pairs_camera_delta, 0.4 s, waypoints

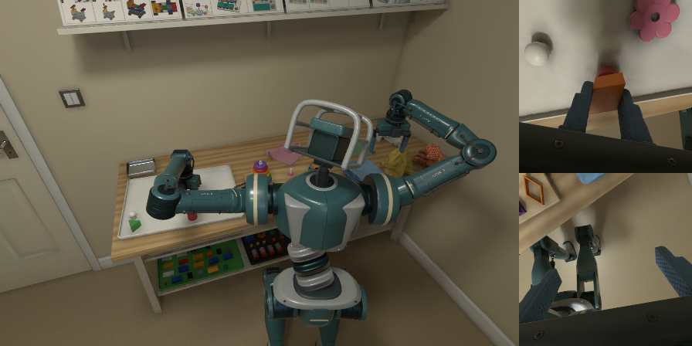R 509 -95 1176, 1 81 59, 100 0 -2, 110. L -296 110 1236, 0 81 58, 98 11 -16, 29. Base. Camera 909, -1 -81 -59

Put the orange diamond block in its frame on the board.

R: position x=+0 y=+0 z=+0 | L: position x=+148 y=-45 z=+56 rotation rx=+0.1 ry=-11.6 rz=-8.5 grip=-5 | base forward=+0 left=+0 turn_left=+0.0
